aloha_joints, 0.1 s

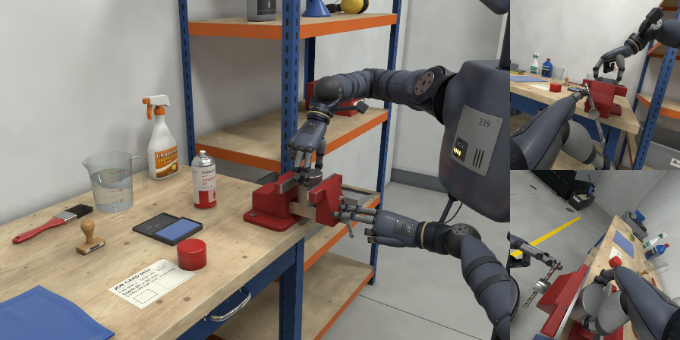R joints 30 84 -28 138 83 -59 8, 382 -240 1033, 0 0 -100, 71 70 0, 53, tips 15 13 124, 23 81 125, 6 81 125, -10 42 56, -22 42 51. L joints 17 25 -92 127 -53 -52 119, 257 -144 937, 16 -86 -49, -91 7 -41, 96, tips 15 12 123, 24 -138 103, 4 -146 109, -9 -33 67, -20 -34 63. Torso joints 730. Camera 692 804 1458, -15 -92 -35, -99 17 -1
[0.298, 0.431, -1.606, 2.222, -0.925, -0.904, 2.073, 1.00, 0.015, 0.012, 0.123, 0.024, -0.138, 0.103, 0.004, -0.146, 0.109, -0.009, -0.033, 0.067, -0.020, -0.034, 0.063, 0.523, 1.458, -0.488, 2.412, 1.450, -1.028, 0.137, 0.56, 0.015, 0.013, 0.124, 0.023, 0.081, 0.125, 0.006, 0.081, 0.125, -0.010, 0.042, 0.056, -0.022, 0.042, 0.051, 0.730]

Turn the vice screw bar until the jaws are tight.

[0.290, 0.403, -1.613, 2.236, -0.915, -0.930, 2.033, 1.00, 0.015, 0.012, 0.123, 0.027, -0.138, 0.103, 0.004, -0.146, 0.109, -0.010, -0.033, 0.068, -0.018, -0.034, 0.063, 0.521, 1.460, -0.488, 2.412, 1.452, -1.025, 0.135, 0.40, 0.016, 0.039, 0.119, 0.022, 0.069, 0.124, 0.005, 0.067, 0.122, -0.011, 0.043, 0.055, -0.021, 0.042, 0.051, 0.730]
